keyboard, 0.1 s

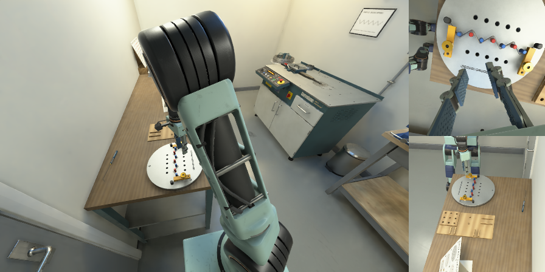R -113 527 468, 0 100 0, -65 0 76, 37. Base. Camera 694, 0 69 72, 100 0 0

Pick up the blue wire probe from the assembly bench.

B 0 1 0.0
